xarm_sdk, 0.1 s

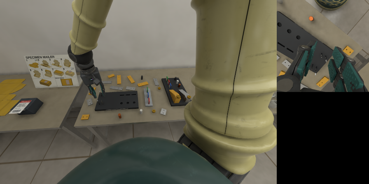R 556 -4 254, 0 1 -100, 7 100 1, 37. Base. Head -28 47. Camera 121 -38 653, 60 -32 -73, -47 -88 0
arm.set_servo_cartesian([555.5, -4.2, 253.6, 179.6, -0.1, 176.1])
arm.set_gripper_position(284)
base.move(0.0, 0.0, 0.0)
head.move(-28.0, 47.2)

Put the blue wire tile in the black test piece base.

arm.set_servo_cartesian([556.0, -65.7, 227.4, 180.3, 0.1, 172.1])
arm.set_gripper_position(227)
head.move(-27.9, 47.2)
